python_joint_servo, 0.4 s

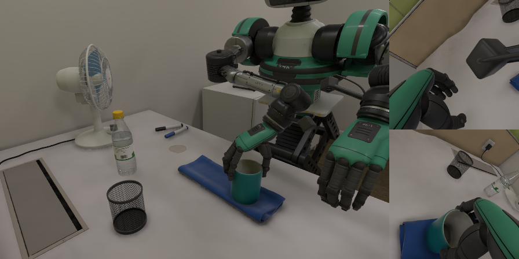R joints 87 -11 -94 68 47 -102 117, 508 126 88, 1 0 -100, 77 -64 0, 71, tips 15 9 125, 22 96 126, 4 94 125, -12 91 122, -28 92 108. L joints 48 74 -37 111 63 -64 28, 534 331 160, 0 0 -100, -100 9 0, 42, tips 15 -18 124, 21 -75 125, 4 -75 125, -13 -75 122, -27 -78 109. Torso joints 215. Camera 957 419 441, -61 -68 -39, -73 68 -3
right.servo_j([1.521, -0.194, -1.635, 1.183, 0.815, -1.785, 2.050])
right.gripper.move(0.071)
right.move_thumb(0.015, 0.009, 0.125)
right.move_index(0.022, 0.096, 0.126)
right.move_middle(0.004, 0.094, 0.125)
right.move_ring(-0.012, 0.091, 0.122)
right.move_little(-0.028, 0.092, 0.108)
left.servo_j([0.842, 1.289, -0.647, 1.944, 1.096, -1.119, 0.493])
left.gripper.move(0.042)
left.move_thumb(0.015, -0.018, 0.124)
left.move_index(0.021, -0.075, 0.125)
left.move_middle(0.004, -0.075, 0.125)
left.move_ring(-0.013, -0.075, 0.122)
left.move_little(-0.027, -0.078, 0.109)
torso.move(0.215)

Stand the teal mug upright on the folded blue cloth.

right.servo_j([1.525, -0.192, -1.629, 1.186, 0.818, -1.790, 2.046])
right.gripper.move(0.074)
right.move_thumb(0.015, 0.007, 0.125)
right.move_index(0.022, 0.098, 0.127)
right.move_middle(0.004, 0.096, 0.125)
right.move_ring(-0.012, 0.092, 0.122)
right.move_little(-0.028, 0.094, 0.108)
left.move_middle(0.004, -0.076, 0.125)
left.move_little(-0.028, -0.077, 0.109)
